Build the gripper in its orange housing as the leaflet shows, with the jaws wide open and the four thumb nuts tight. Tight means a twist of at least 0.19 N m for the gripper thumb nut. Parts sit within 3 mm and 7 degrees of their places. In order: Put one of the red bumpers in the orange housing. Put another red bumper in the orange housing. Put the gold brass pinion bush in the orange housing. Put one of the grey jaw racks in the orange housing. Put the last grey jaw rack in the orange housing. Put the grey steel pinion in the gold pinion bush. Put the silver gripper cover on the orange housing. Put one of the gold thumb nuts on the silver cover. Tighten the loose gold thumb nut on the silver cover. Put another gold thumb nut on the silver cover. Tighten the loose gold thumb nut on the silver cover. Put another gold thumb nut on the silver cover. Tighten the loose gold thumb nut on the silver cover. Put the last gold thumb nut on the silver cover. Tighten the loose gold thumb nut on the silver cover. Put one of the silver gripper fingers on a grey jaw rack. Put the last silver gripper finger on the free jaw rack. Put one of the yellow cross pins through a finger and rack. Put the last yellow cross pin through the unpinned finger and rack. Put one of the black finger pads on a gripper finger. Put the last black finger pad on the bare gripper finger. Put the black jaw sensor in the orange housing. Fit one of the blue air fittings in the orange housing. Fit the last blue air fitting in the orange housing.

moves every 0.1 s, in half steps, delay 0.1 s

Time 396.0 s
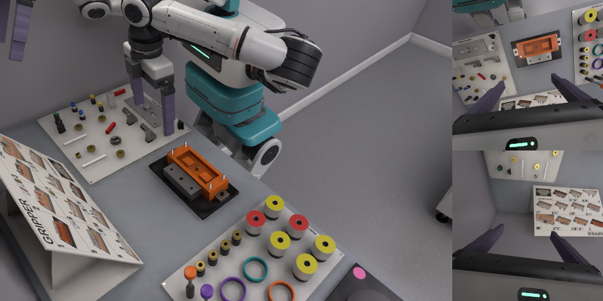C545 R379602423472588461566488426128e407600497 L463632407500600500564500423128e534576386

hold
R500494500 L500494500
R500482500e500482500 L500482500e500482500
R500466500e500466500 L500466500e500464500
R500454500e502454499 L500454500e500456500
R500450500e504450499 L500450500e499456502
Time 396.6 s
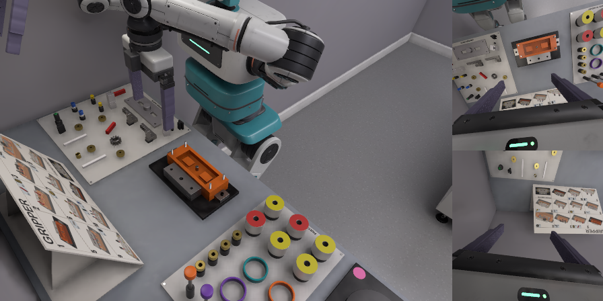C545 R379596423472588461566488426128e407595497 L463626407500600500564500423128e534572387

R500454500e502454499 L500454500e500458500
R500458500e500458500 L500458500e500458500
R500460500e500460500 L500460500e500460500
R500464500e498464501 L500464500e500462500
R500476500e494476502 L500476500e501466498
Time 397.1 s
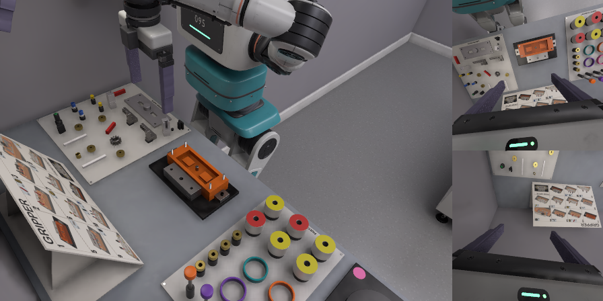C545 R379584423472588461566488426128e407583497 L463614407500600500564500423128e534561387

hold
L500500500
hold
hold
hold
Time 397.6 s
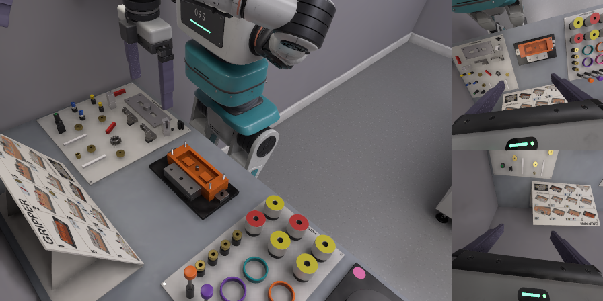C545 R379582423472588461566488426128e407580497 L463612407500600500564500423128e534556387

B499500500
B493500500
B484500500
B475500500
B466500500
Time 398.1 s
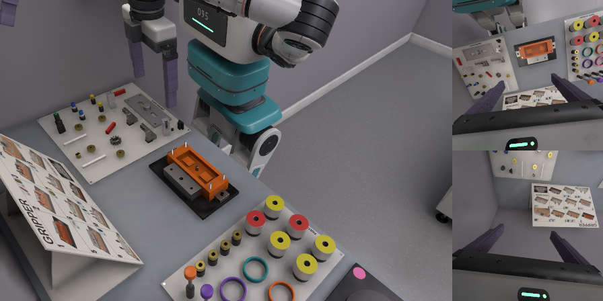C545 R382583425472588461566488426128e409580499 L466612410500600500564500423128e537556389

B458500500
B451500500
B445500499
B439500499
B435500500
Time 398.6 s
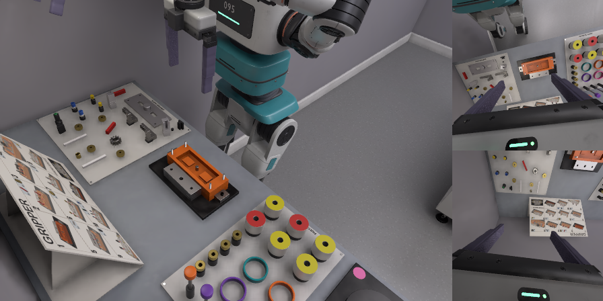C545 R402582442472588461566488425128e427580514 L486612426500600500564500423128e555556404

B433500500
B432500500
B431500500
B432500500
B434500499
